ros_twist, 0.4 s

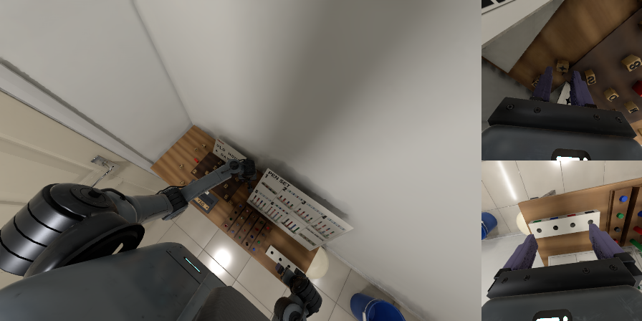R 160 -260 139, 0 0 -100, 0 100 0, 94. L 416 148 48, 0 0 -100, -56 83 0, 34. Base. Head 37 69. Camera 205 34 971, 29 22 -93, 60 -80 0

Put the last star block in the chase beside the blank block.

right_twist: {linear: {x: 0.000, y: 0.000, z: 0.000}, angular: {x: 0.00, y: 0.00, z: 0.00}}
right_gripper: {position: 0.094}
left_twist: {linear: {x: 0.000, y: -0.001, z: -0.052}, angular: {x: 0.00, y: 0.00, z: 0.00}}
left_gripper: {position: 0.034}
cmd_vel: {linear: {x: 0.000, y: 0.000}, angular: {z: 0.000}}
head: {pan: 0.00, tilt: 0.00}
